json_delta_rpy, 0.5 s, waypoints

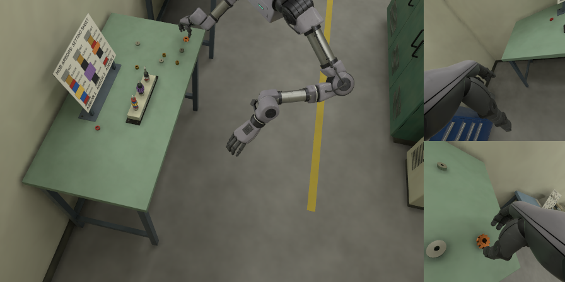R 162 -487 61, 0 0 -100, 14 -99 0, 51, tips 15 14 124, 23 80 125, 5 80 125, -11 40 66, -27 37 59. L 408 432 305, 0 0 -100, -100 0 0, 96, tips 15 12 123, 26 -105 124, 5 -106 125, -16 -106 122, -40 -102 103. Base. Camera 965 1008 1677, -29 -41 -87, -85 53 3

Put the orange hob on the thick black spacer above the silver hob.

{"right": {"position": {"x": 1.4, "y": 0.2, "z": -40.3}, "grip": 0.41, "thumb": {"thumb_x": 0.0, "thumb_y": 6.5, "thumb_z": 0.0}, "index": {"index_x": -0.1, "index_y": -6.2, "index_z": 0.0}, "middle": {"middle_x": 0.0, "middle_y": -6.8, "middle_z": 0.0}, "ring": {"ring_x": -0.1, "ring_y": 0.0, "ring_z": 0.1}, "little": {"little_x": -0.4, "little_y": 0.7, "little_z": -0.5}}, "left": {"position": {"x": 0.0, "y": -0.1, "z": 0.0}}, "base": {"forward": 0.2, "left": 0.1, "turn_left": 0.0}}
